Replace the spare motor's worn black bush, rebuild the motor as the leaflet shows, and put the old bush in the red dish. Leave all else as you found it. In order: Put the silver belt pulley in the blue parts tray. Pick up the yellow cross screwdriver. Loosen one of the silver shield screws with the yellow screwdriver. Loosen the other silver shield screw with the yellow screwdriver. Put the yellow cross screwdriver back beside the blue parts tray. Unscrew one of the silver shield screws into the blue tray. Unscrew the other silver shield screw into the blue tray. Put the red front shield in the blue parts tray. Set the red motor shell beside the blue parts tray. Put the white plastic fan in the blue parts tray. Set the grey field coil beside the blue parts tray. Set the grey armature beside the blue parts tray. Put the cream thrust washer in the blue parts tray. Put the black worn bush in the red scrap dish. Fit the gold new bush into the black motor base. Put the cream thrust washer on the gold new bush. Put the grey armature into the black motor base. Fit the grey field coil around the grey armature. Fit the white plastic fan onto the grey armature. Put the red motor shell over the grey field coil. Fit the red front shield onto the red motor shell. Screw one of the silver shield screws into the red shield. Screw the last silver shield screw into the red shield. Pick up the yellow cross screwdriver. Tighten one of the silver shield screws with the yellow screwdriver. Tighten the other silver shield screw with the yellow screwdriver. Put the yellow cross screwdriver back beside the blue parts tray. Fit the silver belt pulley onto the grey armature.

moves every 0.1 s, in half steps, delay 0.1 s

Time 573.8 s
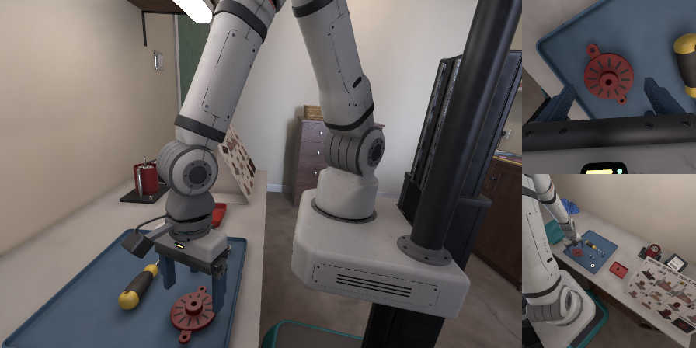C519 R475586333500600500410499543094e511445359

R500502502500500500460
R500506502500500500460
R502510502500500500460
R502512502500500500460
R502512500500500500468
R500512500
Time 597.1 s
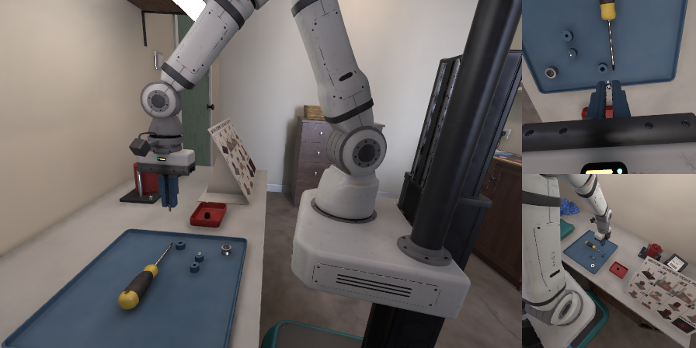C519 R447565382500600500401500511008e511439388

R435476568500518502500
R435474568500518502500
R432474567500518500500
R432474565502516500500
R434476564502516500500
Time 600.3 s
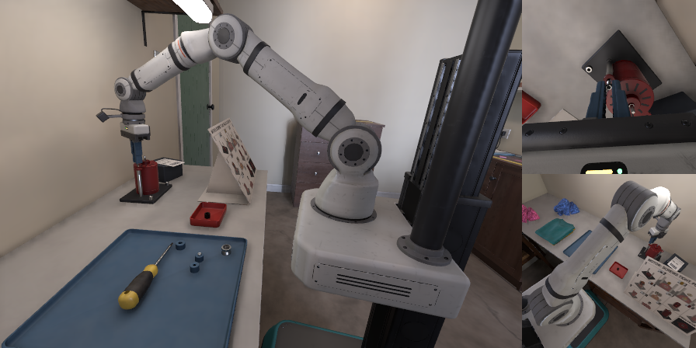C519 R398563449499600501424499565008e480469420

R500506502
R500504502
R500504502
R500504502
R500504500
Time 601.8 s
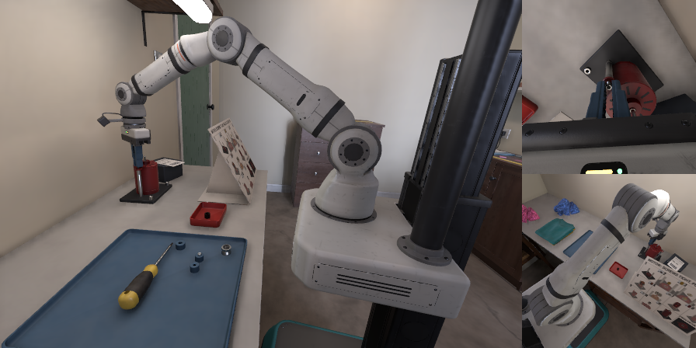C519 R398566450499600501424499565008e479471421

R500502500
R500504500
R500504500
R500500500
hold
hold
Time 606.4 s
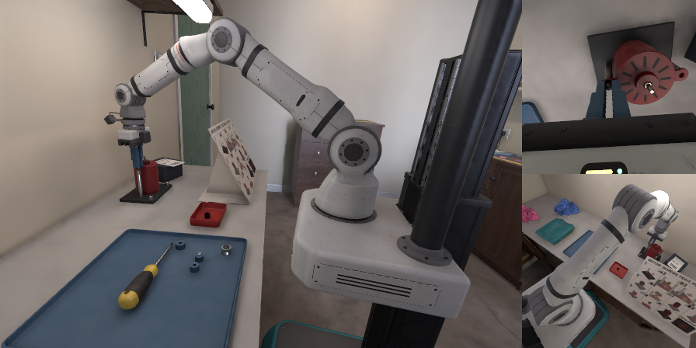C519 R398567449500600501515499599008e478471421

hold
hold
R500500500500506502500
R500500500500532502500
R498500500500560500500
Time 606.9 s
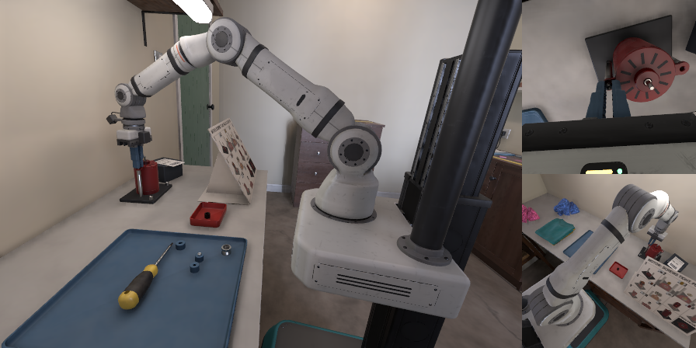C519 R398567449500600501526499596008e479471421

R498500500500574500500
R498500500500576500500
R500498500500574502500
R500498500500574500500
R500498500500576500500
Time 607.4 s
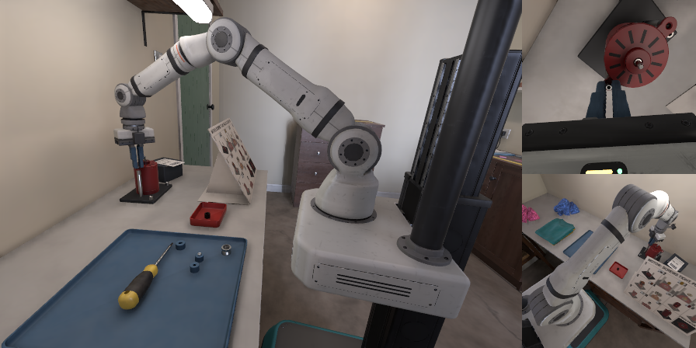C519 R398567448501600501579499561008e478471421

R500500500500576500500
R500500500500576502500
R500500500500576502500
R500500500500576500500
R500500500500574500500
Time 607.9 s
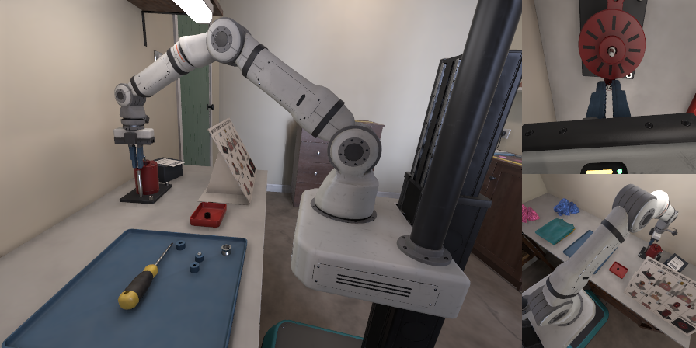C519 R397567448501600501600499498008e478471421

R500500500500574500500
R500500500500576502500
R500500500500576500500
R500500500500576500500
R500500500500576500500
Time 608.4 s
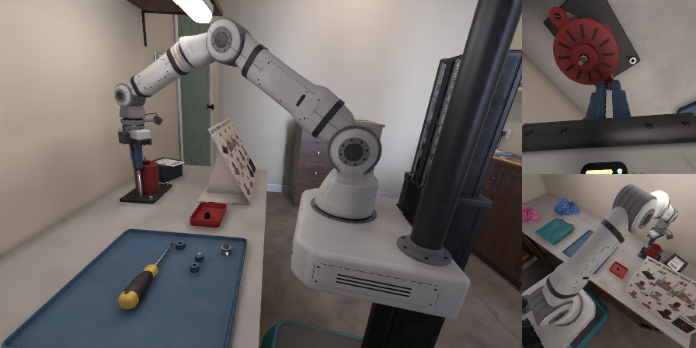C519 R397567448501600500578499437008e478472421

R500500500500576502500
R500500500500574500500
R500500500500574500500
R500500500500568500500
R500500500500544500500
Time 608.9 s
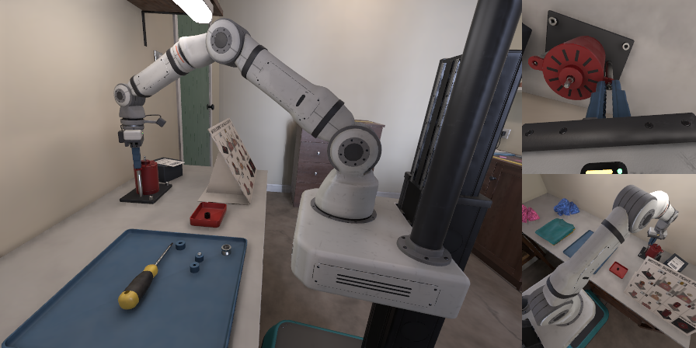C519 R396567449500600500524500403008e478472421

hold
hold
R500500500500500500507
hold
hold
hold
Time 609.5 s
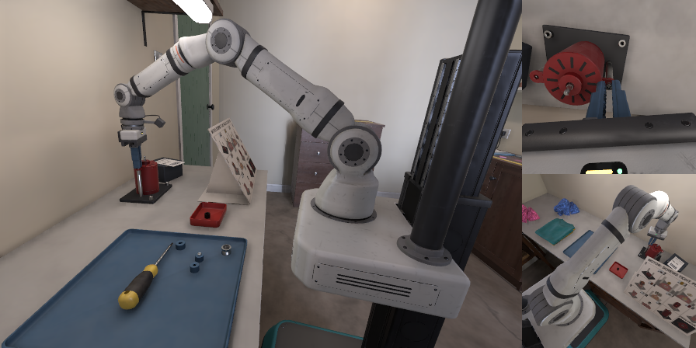C519 R396567449501600500516500401014e478472421

hold
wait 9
R500498500500494500500
R502498500500472500500
R502500500500448500500
R502500500500436500500
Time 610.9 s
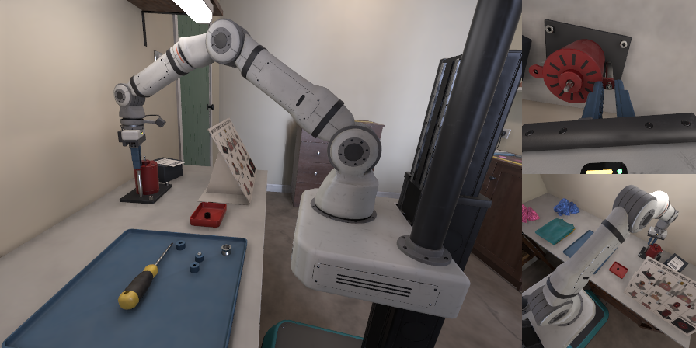C519 R397567448501600500534500406015e478472421

R500500500500434500500
R500498500500434500500
R500498502500434500500
R500498502500434500500
R502500502500434500500
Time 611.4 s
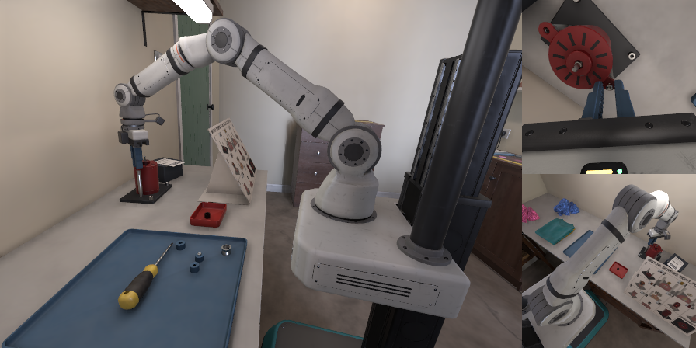C519 R397567448501600500580500440015e478472421

R502500500500434500500
R500500500500434500500
R500500500500434500500
R500500500500436500500
R500498498500436500500
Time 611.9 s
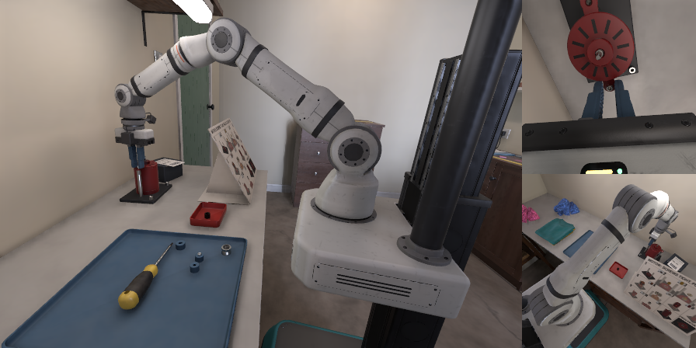C519 R397567448500600501600500494015e478471421

R500498498500434500500
R500500500500434498500
R502500500500434498500
R502500500500434500500
R502498500500434502500
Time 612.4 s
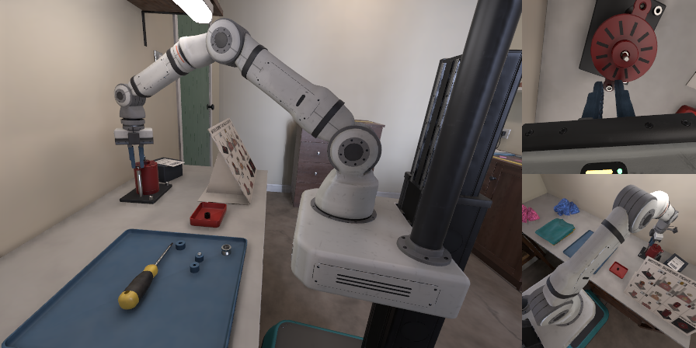C519 R398567448500600501587499550015e478471421

R500498500500434500500
R500500502500434500500
R500502500500434500500
R500500500500434500500
R500498498502434500500
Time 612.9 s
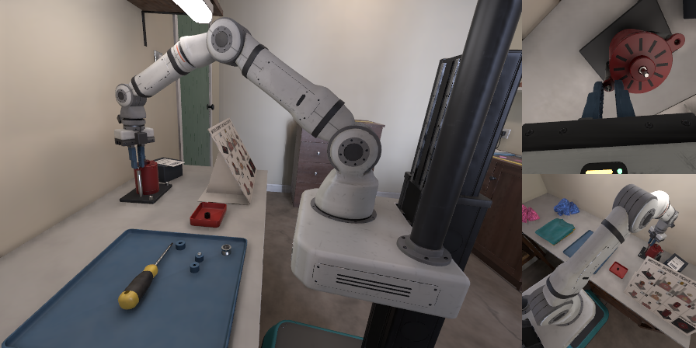C519 R398567449499600501545500589015e479471421

R500500500502434500500
R500498500500434500500
R500498500500436500500
R500500500500442500500
R502500500500462500500
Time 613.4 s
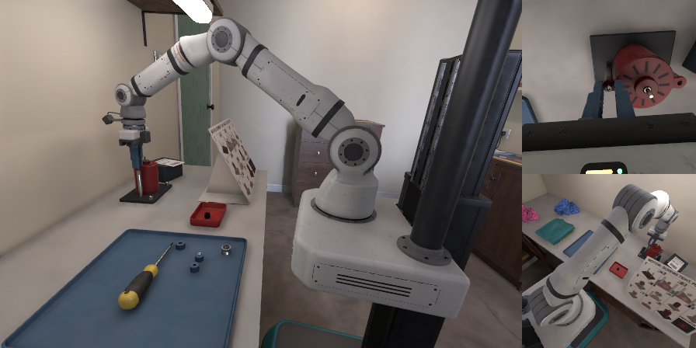C519 R398567449499600501490499600015e479471421

hold
hold
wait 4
R500500500500500500495
hold
hold
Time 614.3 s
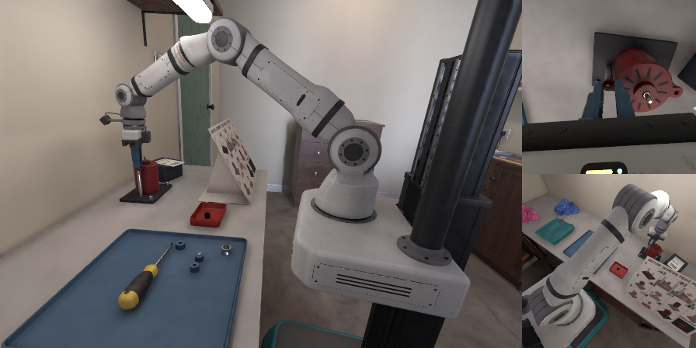C519 R398567449499600501484499599013e479471421

R500498500500500500497
hold
hold
hold
hold
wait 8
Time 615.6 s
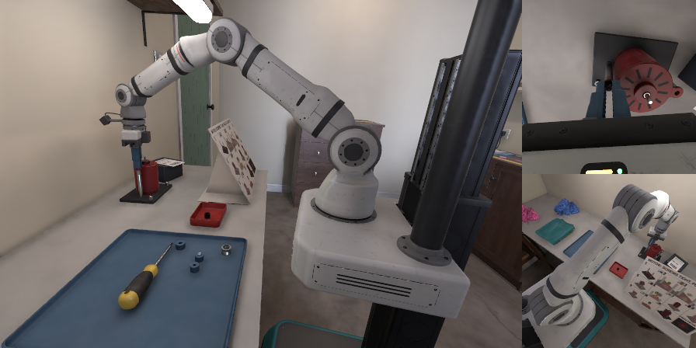C519 R398567449499600501484499599008e479471421

hold
hold
R502498500
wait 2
R502498500500508500500
R502498500500534500500
R500498500500564500500
R500498500500580500500
R500498500500582500500
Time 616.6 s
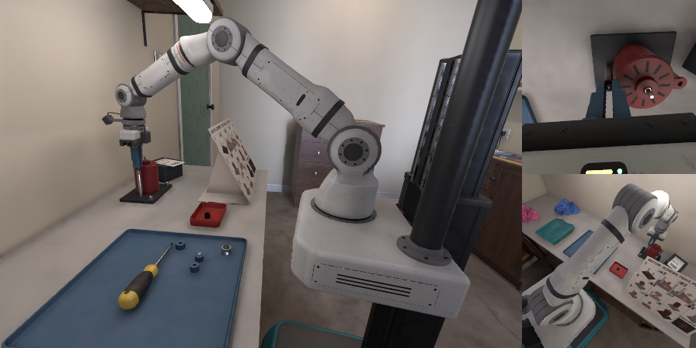C519 R398567449499600501513499599008e479471421

R502498500500582500500
R502498500500582500500
R500498500500582500497
R500498500500582500500
R500498500500582500500
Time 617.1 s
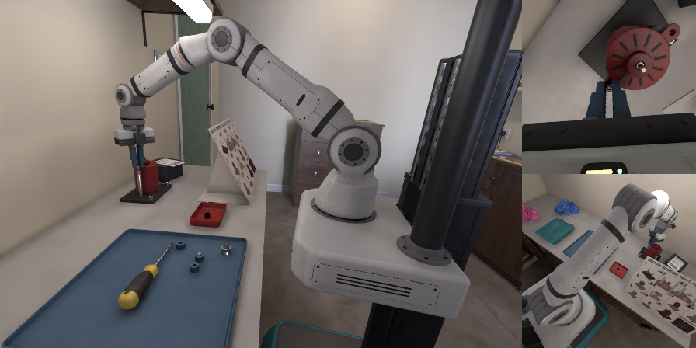C519 R398567448500600502576499565008e478471421

R500498500500580500500
R500498500500580500500
R500498500500582502500
R500498500500582502500
R500498500500582502500
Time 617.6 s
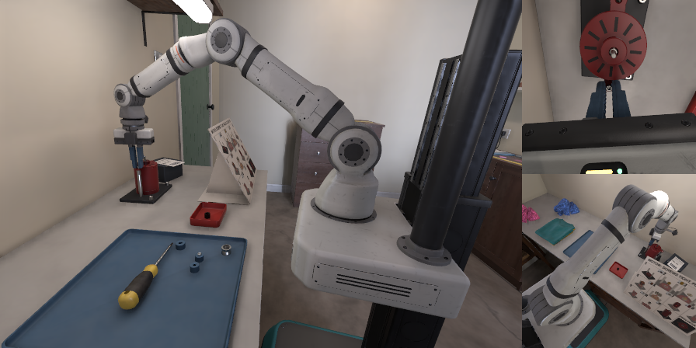C519 R397567448501600501600499500008e478471421

R500498500500574500500
R500498500500546500500
R500498500500518500500
hold
hold
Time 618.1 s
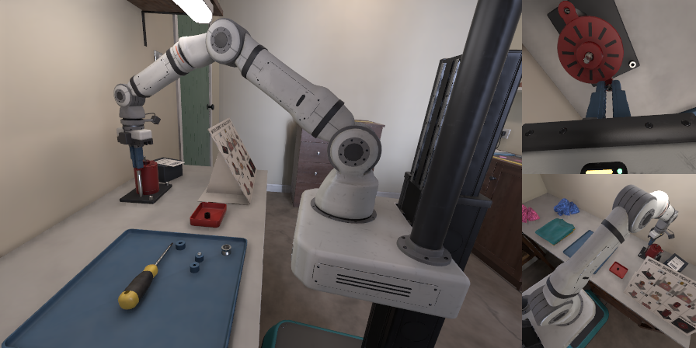C519 R397567448501600501591499458008e478472421

R500498500500500500507
hold
hold
hold
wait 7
R502488500498500502500
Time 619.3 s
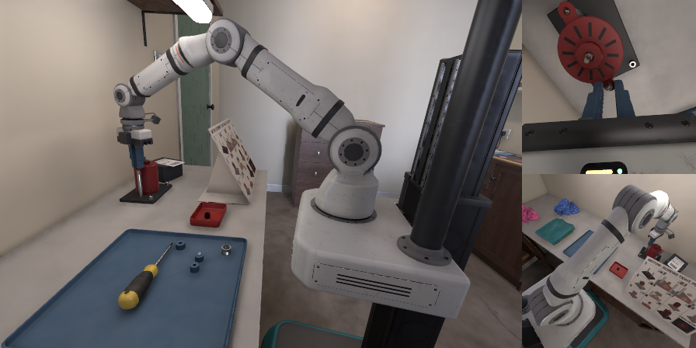C519 R397567448501600501591499458015e478472421

R502476500
R502468500498496502500
R500468500498494500500
R500468500500486500500
R502464500500478500500
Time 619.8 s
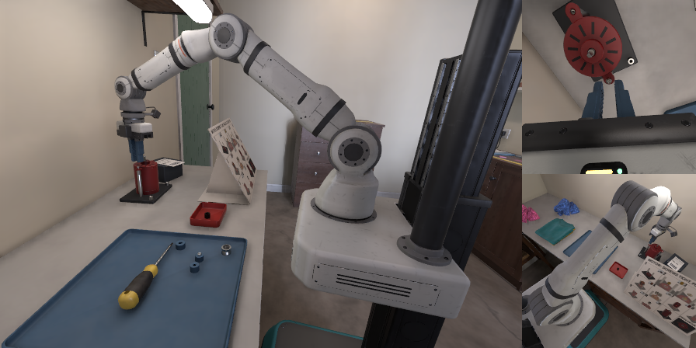C519 R397560448500600500593500463015e480469420

R503462495500470500500
R507462491500464500500
R509474484500462500500
R514486475500460500500
R517496469500460500500
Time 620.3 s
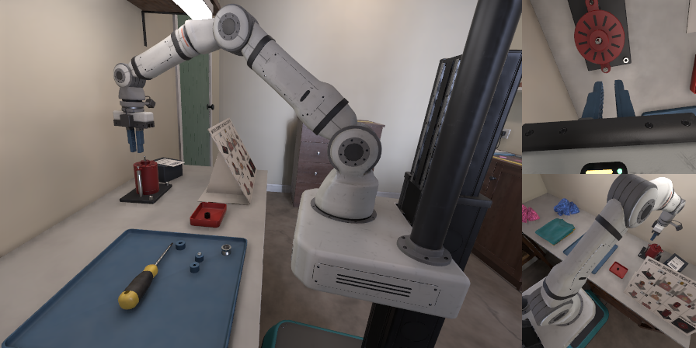C519 R399553445500600500600500493015e483464418

R520502464500460500500
R522502462500460500500
R524504463500460500500
R522504466500460500500
R522504466500460500500
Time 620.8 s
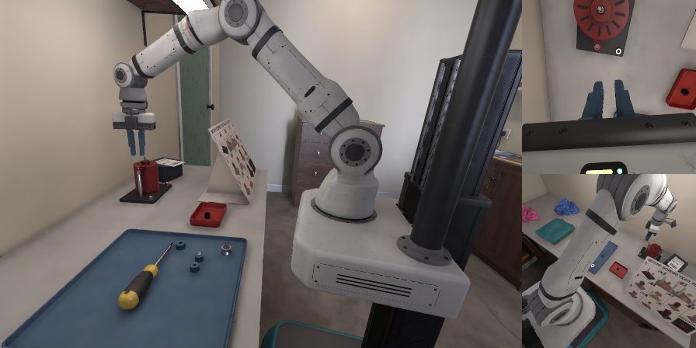C519 R405554436499600500596501528015e488458413

R522502466500460500500
R522504466500460500500
R522504466500460500500
R522504466500460500500
R522502466502460500500
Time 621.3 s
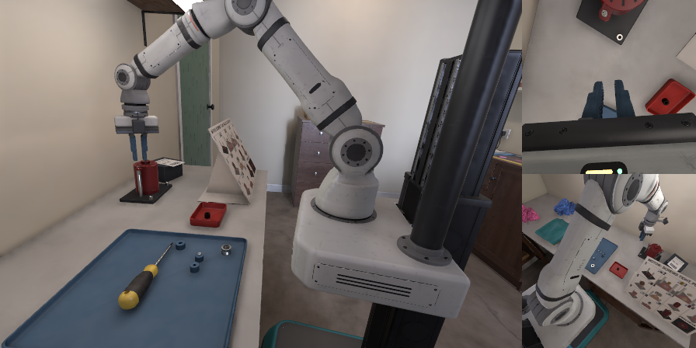C519 R411555428499600500580501560015e492453409

R524504465502460500500
R524504463500460498500
R524504463500462498500
R522504466500462500500
R522506464500460500500
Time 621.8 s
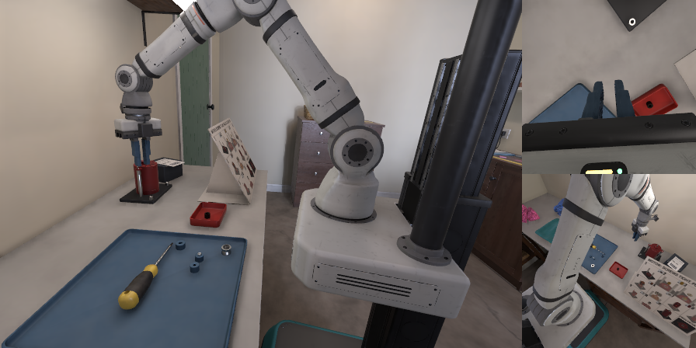C519 R417556419499600501555500584015e496449405

R524506465500460500500
R525506467500460500500
R527506467500460500500
R531508466500460500500
R533508466500460500500
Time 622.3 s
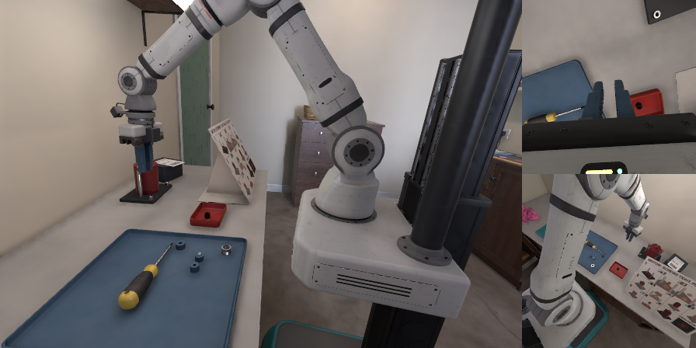C519 R424558411499600501522499598015e499446401

R536508463500460500500
R539510465500460498500
R537510465500460500500
R539512465500460500500
R541512465500460500500
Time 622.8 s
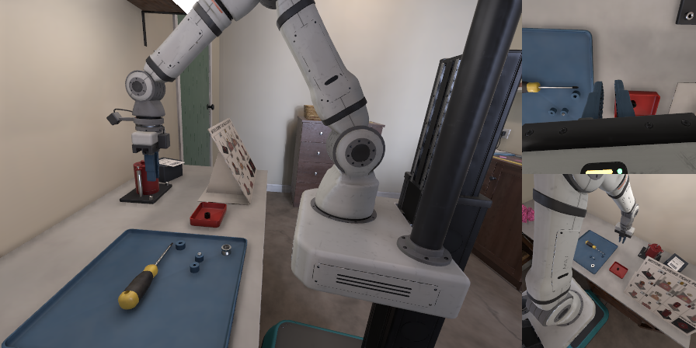C519 R433560402499600501487499599015e505442397

R541512465500460498500
R537510467500460500500
R537510467500460500500
R539512467500460500500
R539514467500462500500
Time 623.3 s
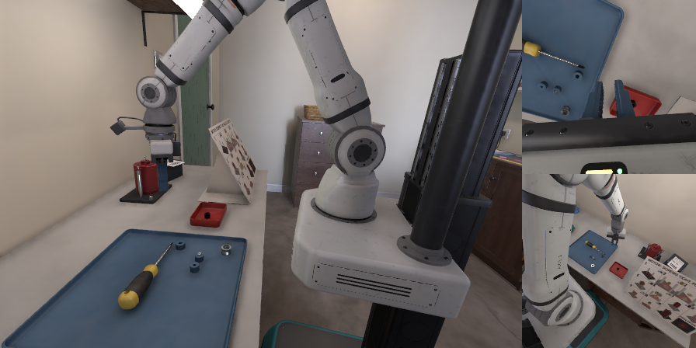C519 R443563394499600501453499588015e509439393

R539512465500462500500
R539512465500460500500
R539512467500460500500
R539512469500460500500
R539512469500460498500
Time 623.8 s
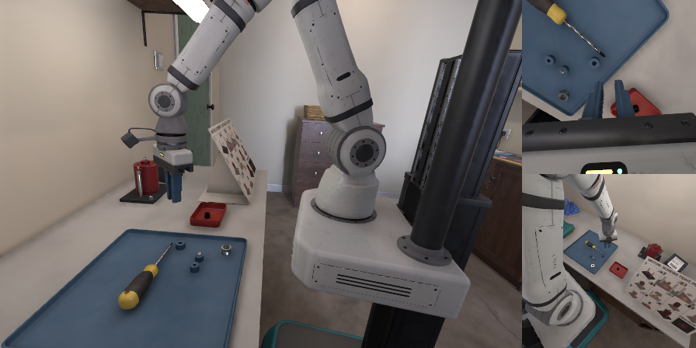C519 R452567385498600500425498567015e513437390

R539512467500460500500
R539512467500460500500
R539510467500460500500
R539510467500460498500
R537512465500460500500
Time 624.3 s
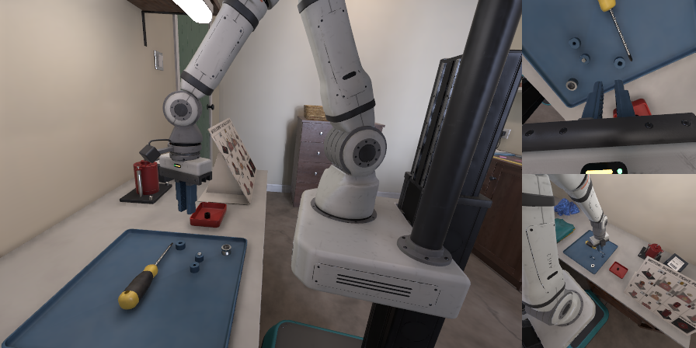C519 R462570377499600500407499536015e517436386

R539514467500460500500
R534518472500462500500
R526524477500464500500
R516536485500468500500
R509544492500472500500
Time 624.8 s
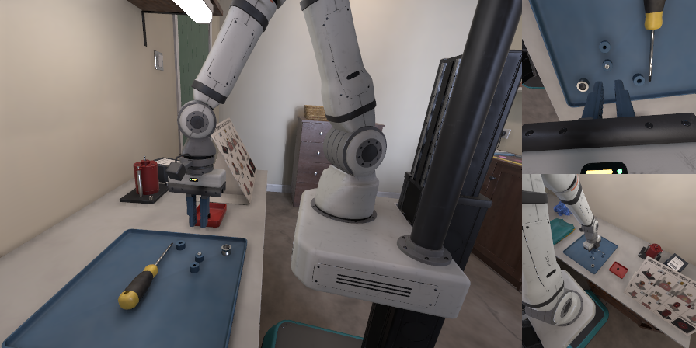C519 R469575370498600500400498504015e516437382

R504544497500478498500
R500540498500484500500
R500536498500492500500
R502534500
R500528500
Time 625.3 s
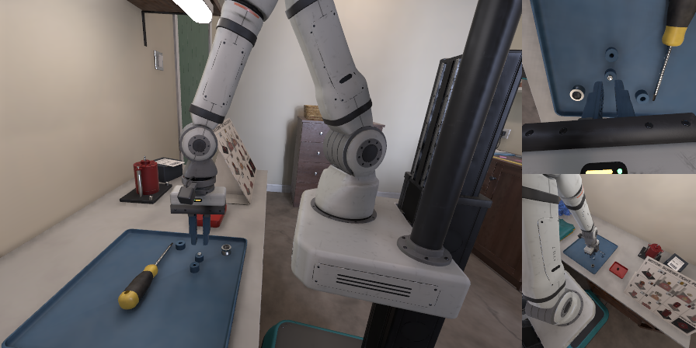C519 R469586370499600500400499492015e507442379

R500520500
R500510500
hold
hold
R500500500
R498504498
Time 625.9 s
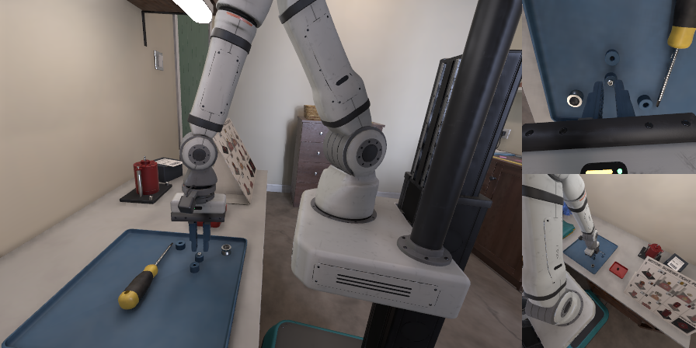C519 R469588370499600500400499492015e505443379

R496506499
R496508501
R498506500
R498506500
R500504500
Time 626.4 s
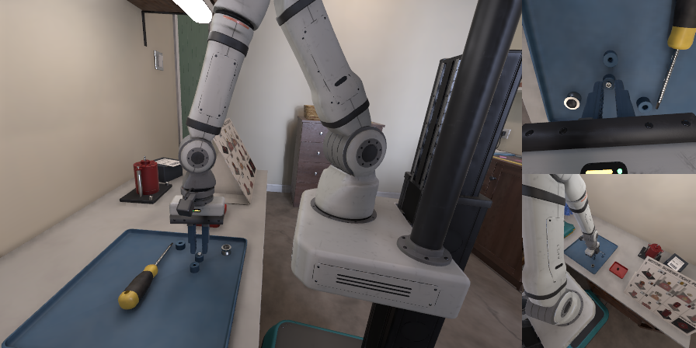C519 R468590370499600500400499492015e503445378

R500504502
hold
R500504500
hold
R500504500
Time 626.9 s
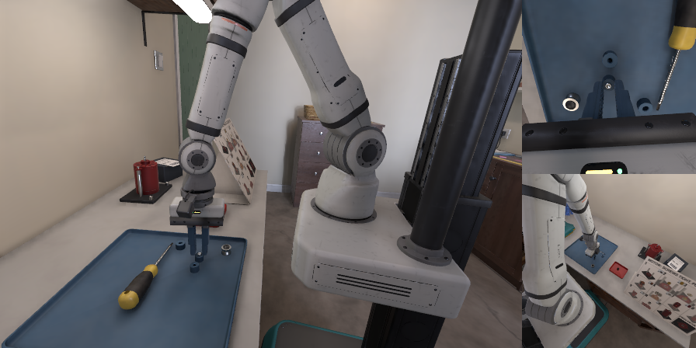C519 R468591370499600500400499492015e502445378

R500504500
R500504502
R500504500
R500504502
R500504500
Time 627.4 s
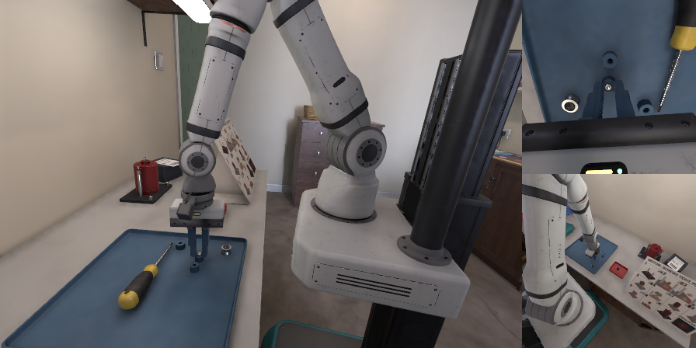C519 R468592370499600500400499492015e501446378

R500500500
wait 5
R500500500500500500494
hold
hold
R498500500500500500497
